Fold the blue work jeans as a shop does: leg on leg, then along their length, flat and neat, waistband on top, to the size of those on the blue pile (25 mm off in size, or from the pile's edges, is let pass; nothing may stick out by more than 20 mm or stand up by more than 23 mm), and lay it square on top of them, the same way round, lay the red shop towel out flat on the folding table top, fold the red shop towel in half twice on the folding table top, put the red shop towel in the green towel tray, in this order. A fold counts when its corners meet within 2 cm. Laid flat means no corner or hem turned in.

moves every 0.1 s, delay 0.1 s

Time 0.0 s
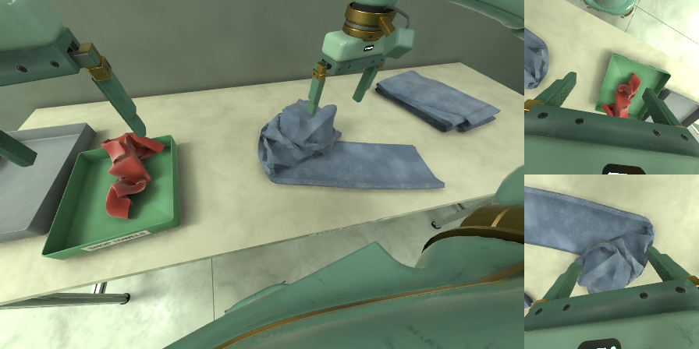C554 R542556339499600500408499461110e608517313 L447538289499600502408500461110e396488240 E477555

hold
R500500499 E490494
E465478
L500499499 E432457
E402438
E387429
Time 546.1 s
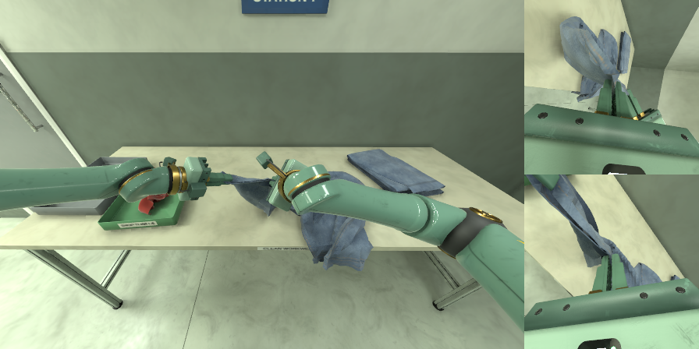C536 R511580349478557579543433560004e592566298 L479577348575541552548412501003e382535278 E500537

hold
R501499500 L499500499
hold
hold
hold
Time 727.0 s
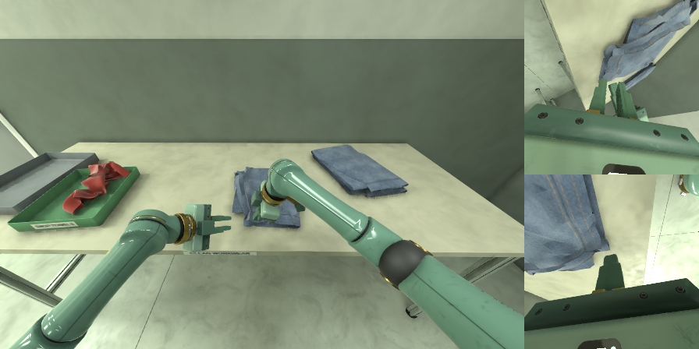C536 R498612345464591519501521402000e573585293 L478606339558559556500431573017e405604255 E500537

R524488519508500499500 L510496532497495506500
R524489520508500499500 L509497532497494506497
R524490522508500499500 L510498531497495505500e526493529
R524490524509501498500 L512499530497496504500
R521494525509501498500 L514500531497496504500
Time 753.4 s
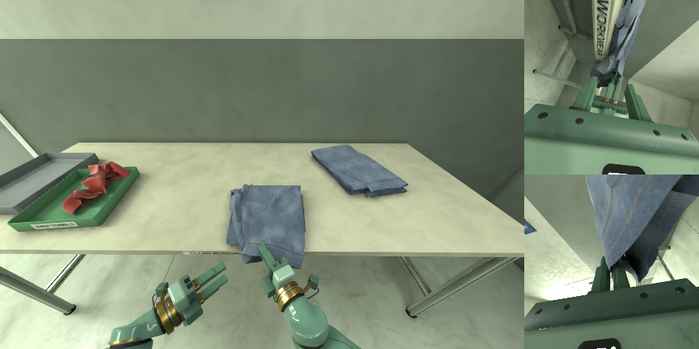C536 R501622322453508588500600491007e587616234 L477624306574509566500401513046e390599217 E500537

hold
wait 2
R500496499499500500500
R500493499497500500500
R500492499496500500500
R500493499496500500500
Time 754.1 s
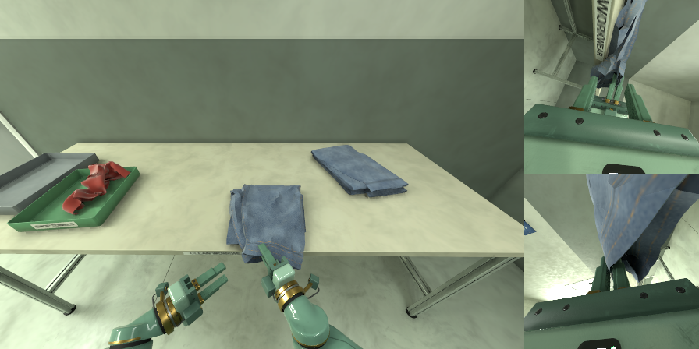C536 R501621322453511587500599488007e588616236 L477624306574509566500401513046e390599217 E500537

R499492499496500500500
R499492499496500500500
R499493498496500500500
R500493497496500500500
hold
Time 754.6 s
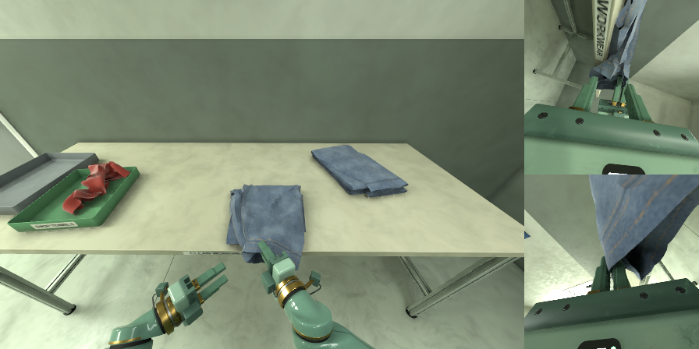C536 R500617321453517586500598481007e589615239 L477624306574509566500401513046e390599217 E500537

R500498499
hold
hold
hold
R500501499502500500500
R500502499503500500505
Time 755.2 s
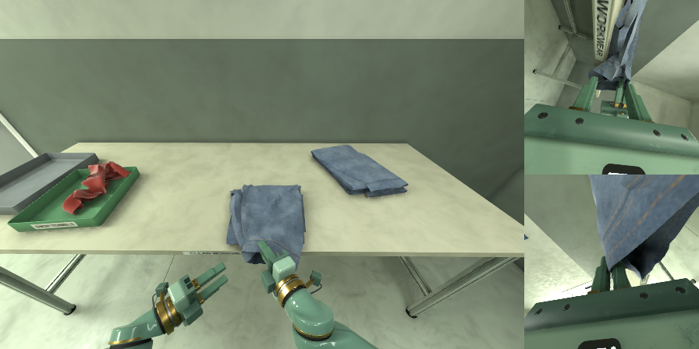C536 R500617321453518586500598480007e589615238 L477624306574509566500401513046e390599217 E500537

R500501500504500500500
R500500501505500500510
R500500501
hold
R500499499
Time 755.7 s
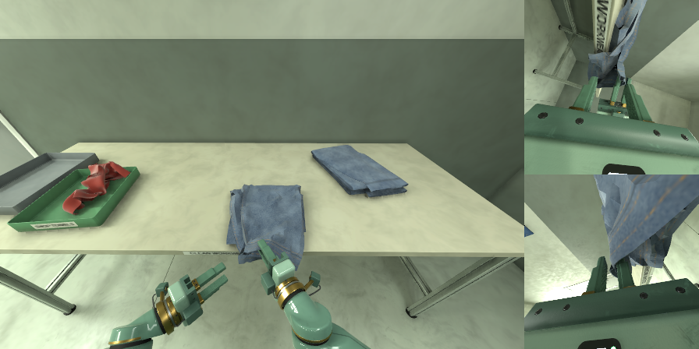C536 R500617321453513587500599486017e588615237 L477624306574509566500401513046e390599217 E500537

hold
R500500499
hold
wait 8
R500500500500500500493
R500501500
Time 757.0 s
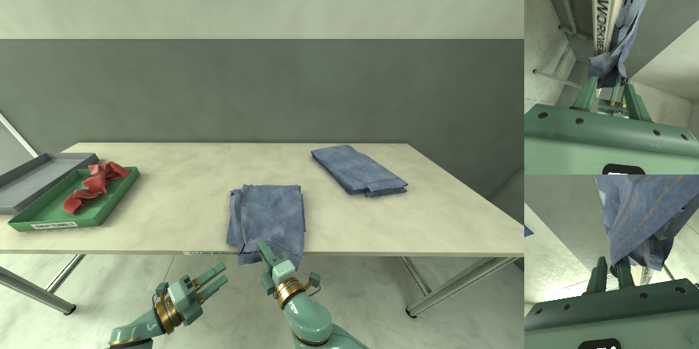C536 R500617321453513587500599486016e588615237 L477624306574509566500401513046e390599217 E500537

R499502501500500500491
R499503500
hold
R500502499
hold
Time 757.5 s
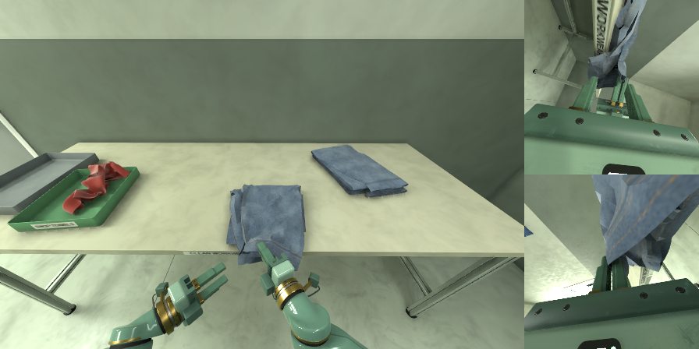C536 R500619321453513587500599486005e588616236 L477624306574509566500401513046e390599217 E500537

hold
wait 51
R499500499501499500500 L502500501501495500508
R499501497502499500500 L504500503502489501515
R499502496502500500500 L504502503503485502500
R498502496502500500500 L503503502503485502508
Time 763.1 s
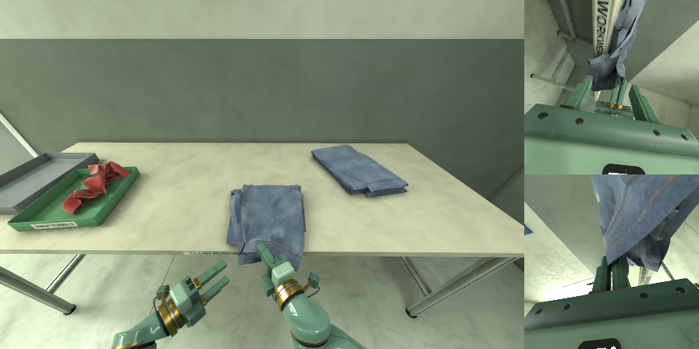C536 R500619320452512587501599487005e587616235 L478624307567508574500401511061e400605209 E500537

R497502497502500500500 L502504502503485501500
R497503497502500500500 L502504503503486501509
R498503497502499500500 L504506502505490501500
R498502497502499501500 L506507501509496501509
R498502498502500500500 L507509503512499500500
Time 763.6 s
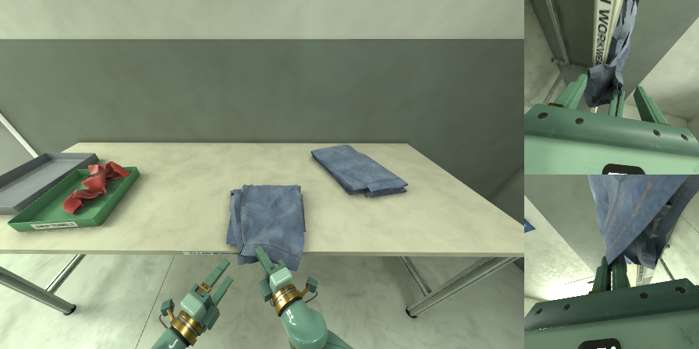C536 R499621319452508587501600491005e586616233 L480627308549503587501400504087e423611197 E500537

R497503497502500500500 L507510504512501499509
R498504497503500500500 L507509504512502500500
R498503498503499500500 L507505504512502500500e510506513
R498502498503499500500 L508500506512502500500
R499502498503500500500 L508497508511502500500
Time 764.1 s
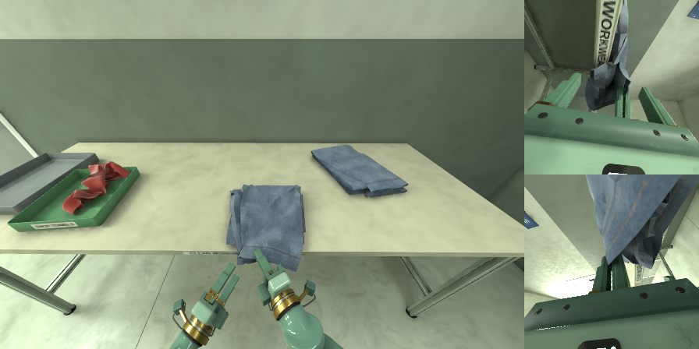C536 R498623318451504587500600495005e584617231 L484631310551484584500402481096e431615203 E500537

R498503497503500500500 L508495509511502501500
R498503497503500500500 L506494509510502501500
R498503497503500500500 L506493509507501500500
R499503498504500500500 L506494509503501500503
R499503499504500500500 L505493508
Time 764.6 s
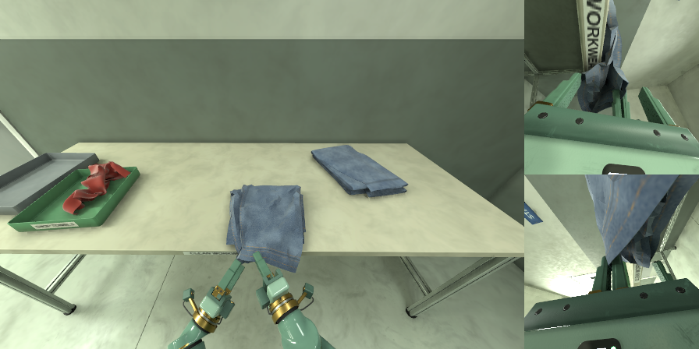C536 R497625317452499588500600501005e583617229 L487629315554470579500406465097e434618211 E500537

R499502500503499500500 L504492507500500500495
L502494504
R500500499501500500500
hold
hold
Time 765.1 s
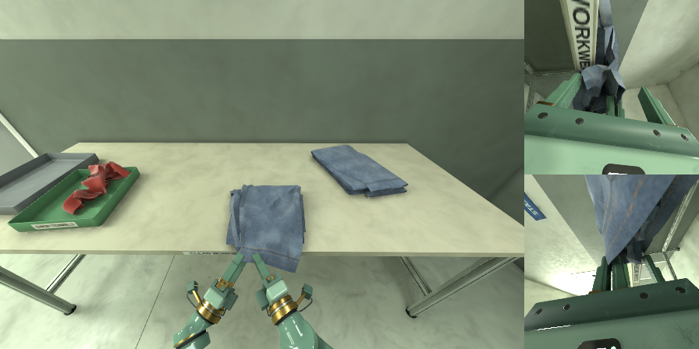C536 R496626317451496587500600505005e583617230 L488626317554470579500406465094e434618212 E500537

hold
hold
L499501497500500500503
L497503495500500500506
L497504495
L498505495500500500503
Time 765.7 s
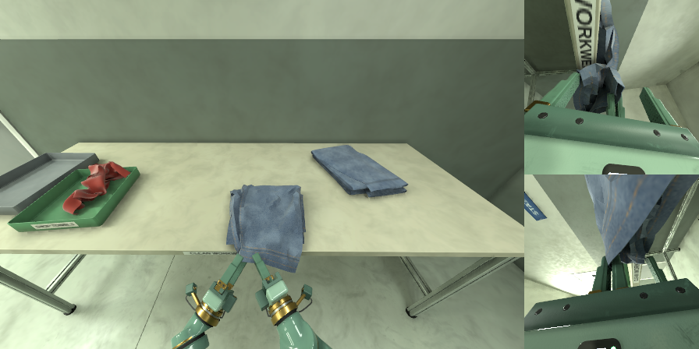C536 R496626317451496587500600505005e583617230 L488627316554471579501406465100e434618211 E500537

L499506496
L499507497500500500505
L499508499
L500507499
L500505499
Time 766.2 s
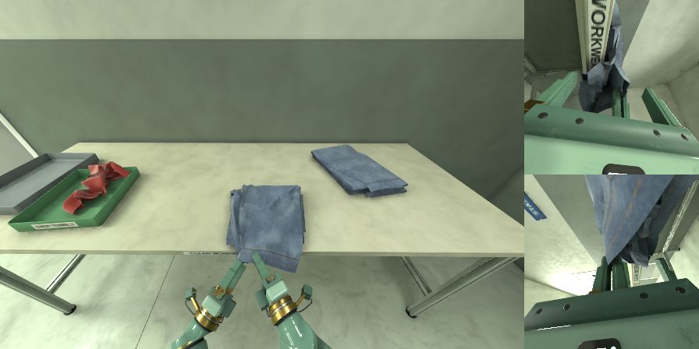C536 R496626317451496587500600505005e583617230 L487631314554471579500406465108e434618211 E500537

hold
hold
hold
L501500503
L503500505
L504500506
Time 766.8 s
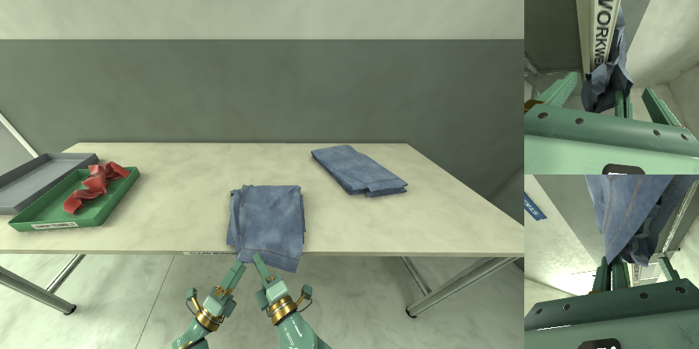C536 R496626317451496587500600505005e583617230 L488632315554471579500406465108e435618212 E500537

L504500505
L504499505
L503499505
L503500505
L503500505
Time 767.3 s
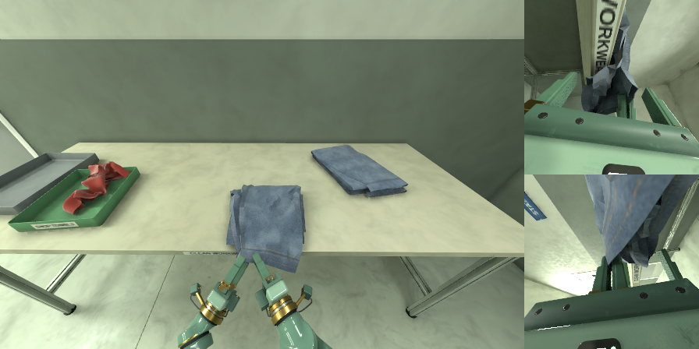C536 R496626317451496587500600505005e583617230 L490632318554471579500406465108e436619215 E500537

L503500505
L503500505500500500496
L502498504
L501495503500500500494
L500494502
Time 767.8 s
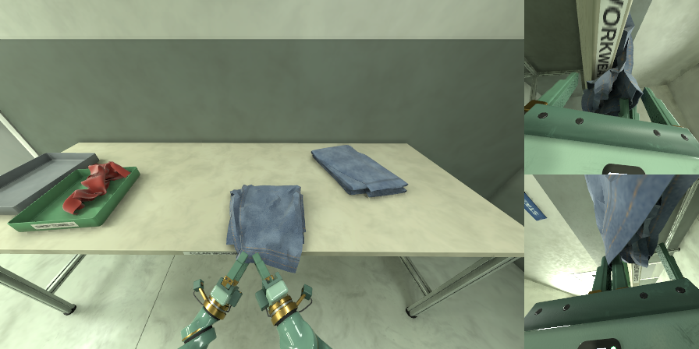C536 R496626317451496587500600505005e583617230 L491631321554471579500406465098e437619217 E500537

L500493500500500500497
L500494498
L500496496499500501496
L499496495498500500500
L499496496498500500493
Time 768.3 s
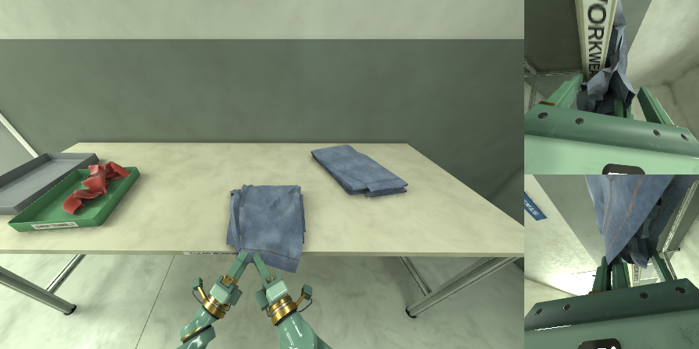C536 R496626317451496587500600505005e583617230 L491629320554472580501406467092e436619215 E500537

L499494496497500500500
L499490495497500499491
R500499498 L498488494497500499500
L498493495496500500493
L499495499495500500500
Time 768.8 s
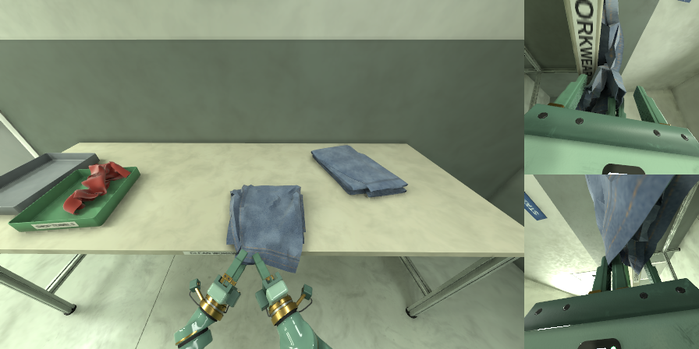C536 R496626317451496587500600505005e583617231 L490626319554478581501403474071e433618212 E500537

L500495499494500500493
L500494498494500500500
L500495498495500500500
L500497500497500500500
L500499500
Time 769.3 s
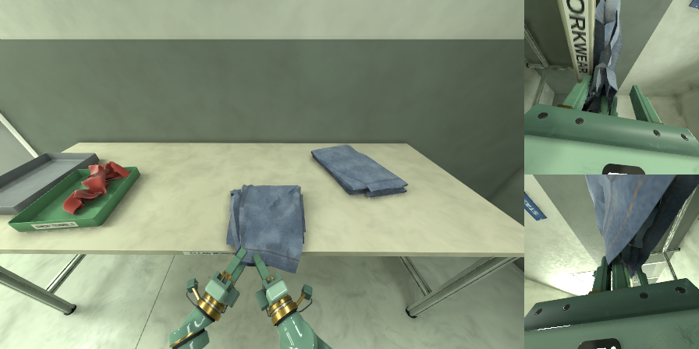C536 R496626317451496587500600505005e583617230 L490624318554486583500401483064e430617210 E500537

hold
hold
L500499501497500500492
L500499503495500500483
L500498504494500500500
L500498503494500500493
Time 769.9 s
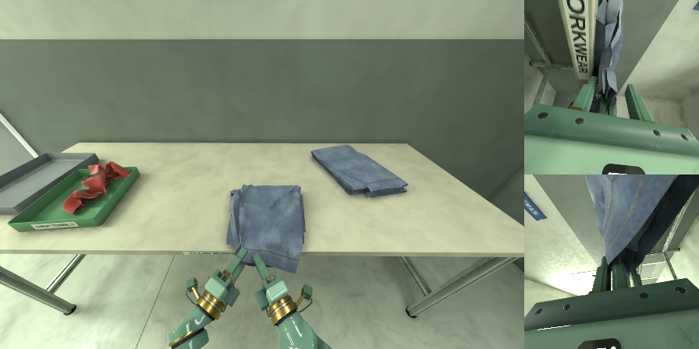C536 R496626317451496587500600505005e583617230 L490624319554490584500401488047e428617211 E500537

L500498503495500500500
L500499504496500500494
L500499505495500500500
L500499505495500500500
L500499503
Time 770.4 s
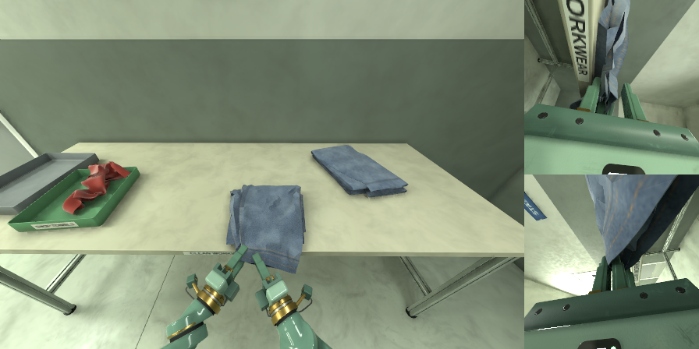C536 R496626317451496587500600505005e583617230 L490623322554498584500400498035e425617214 E500537

hold
hold
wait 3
R498500500 L500500500500500500495
R497500500 L500501500500500500489
R497500500 L500501499
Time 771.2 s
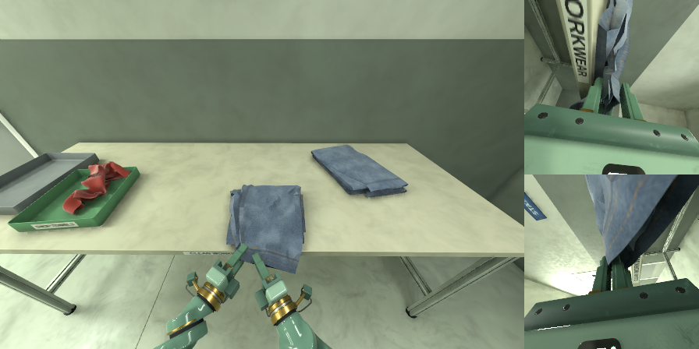C536 R496626317451496587500600505005e582618231 L490623323554499584500400499024e425617214 E500537

R498500501 L500501499500500500495
R498499501 L500501499
R497499501
hold
L500500500
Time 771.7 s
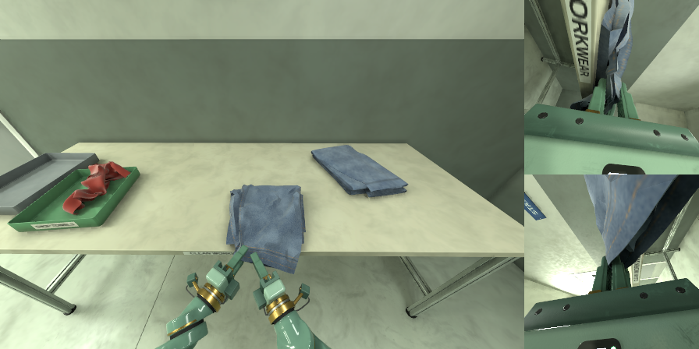C536 R495626318451496587500600505005e581618231 L490624322554499584500400499019e425617214 E500537

L500500500500500500497
L500500499
hold
L500500499
hold
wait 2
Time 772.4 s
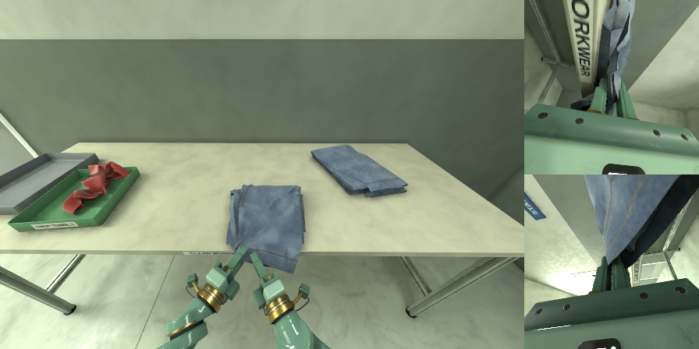C536 R495626318451496587500600505005e581618231 L490624322554499584500400499016e425617214 E500537

L500500500500500500492
L501500500500500500492
hold
L500500499
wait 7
R502500496500500500512 L500499500
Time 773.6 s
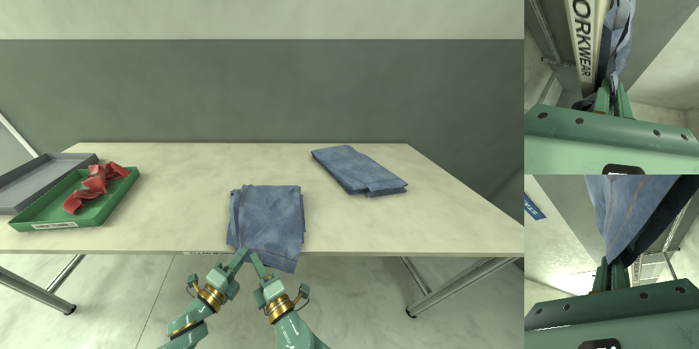C536 R495626318451496587500600505005e581618231 L490624322554499584500400499009e425617214 E500537

R503500492500500500513
R504501490
R504501490 L499499499
R505501490
R505500491500500500508
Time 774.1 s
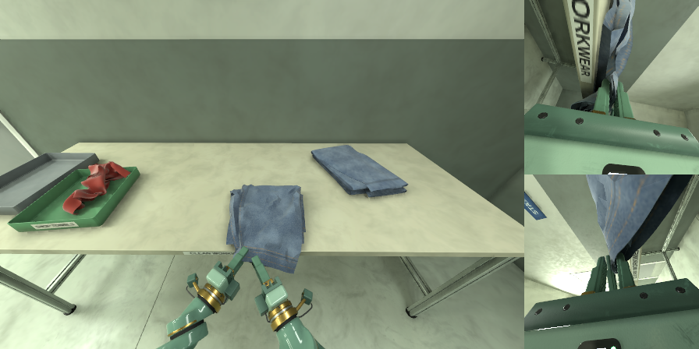C536 R497626313451496587500600505018e584617228 L490624322554499584500400499009e425617214 E500537

R506500491 L500499500
R506499492499500500518
R506498493
R506498493498500501518 L500498499
R506498494 L500492497496500500500
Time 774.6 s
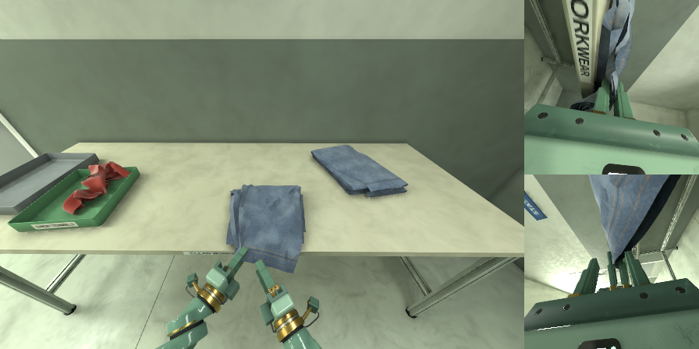C536 R500626309451497587500600503058e588616224 L490624322554499584500400499009e425617214 E500537

R507497495498500500518 L500485495491500500500
R508495495 L500481494488500500500
R507495495498500500500 L499482494489500500500
R505496497 L500489495493500500500
hold
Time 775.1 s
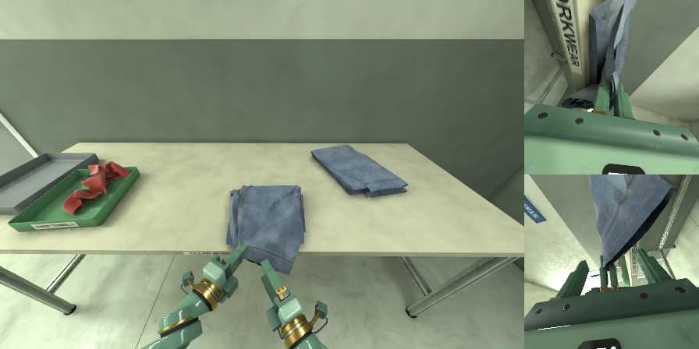C536 R504624307451500587500600500080e591614221 L490616320554513583500401515009e417615216 E500537

L500499499
hold
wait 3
R498500504
R497500508
R497499509500501500500
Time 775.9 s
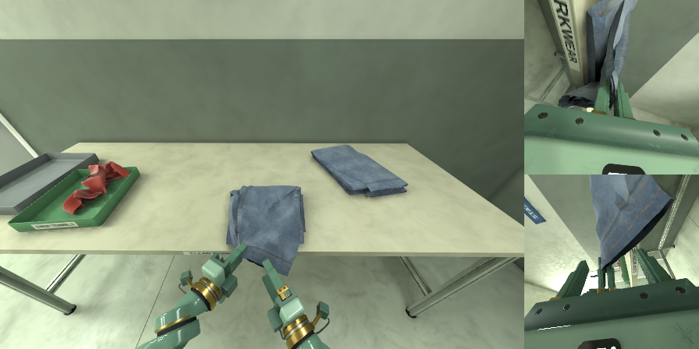C536 R503624308451500587500600500080e590615222 L490616320554514583500401516009e417615217 E500537

R497499509
R497499509
R497498509
R498498509
R498498509500500499503
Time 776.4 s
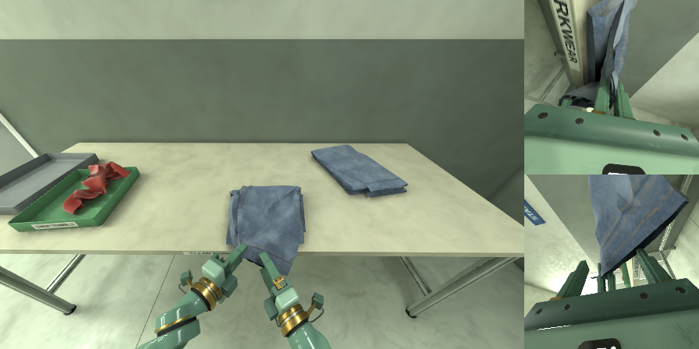C536 R502624313452500588500600500080e587616225 L490616320554514583500401516009e417615216 E500537

R498498509499500499500
R497498508498500500493
R497498509497500500500
R498499510497500500497
R498499511497500500500
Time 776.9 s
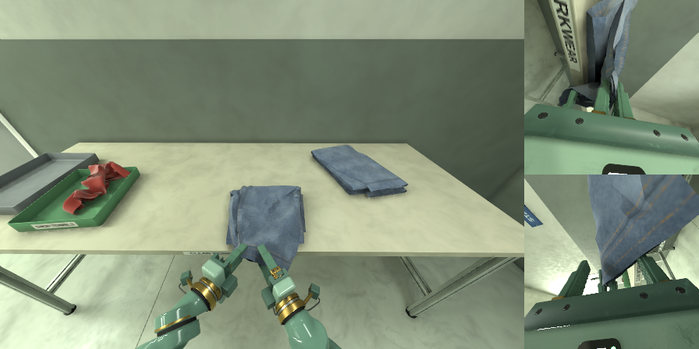C536 R500623318452503588500600497073e585617229 L490616320554514583500401516009e417615217 E500537

R499498510497500500495
R499498509496500500500
R500497508496500500481
R501496508494500500500
R502495508493500500469
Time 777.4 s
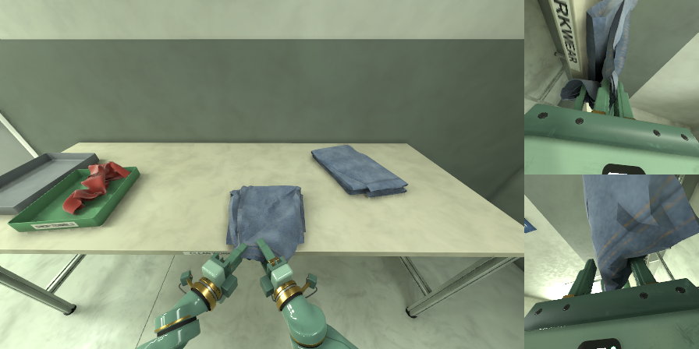C536 R500622323452509587500599490049e586616236 L490616320554514583500401516009e417615217 E500537

R501495504491500500500
R501495501489500500500
R500497499492500500500
R500499499
hold
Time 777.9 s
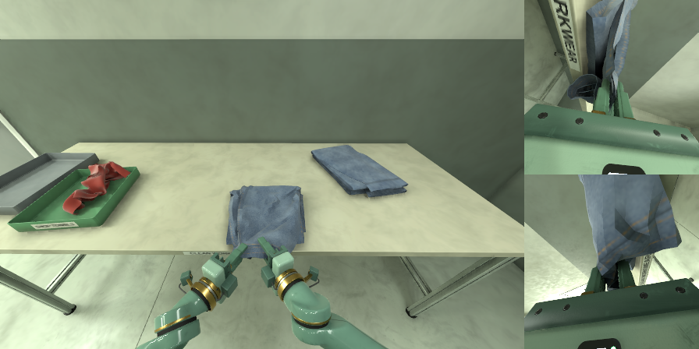C536 R500620324452522585500597475019e588615241 L490616320554514583500401516009e417615217 E500537

hold
R500499500
R502499500500500500497
R504499499500500500496
R506499498500500500508
R506500498
